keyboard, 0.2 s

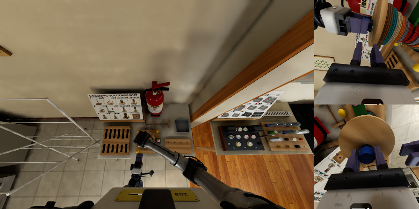R -89 810 33, 0 100 0, -11 0 -99, 39. L -124 823 -70, 9 0 100, 1 100 0, 24. Base. Head 0 69. Camera 1073, 0 93 36, 100 0 0

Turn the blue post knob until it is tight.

R> e2 x4
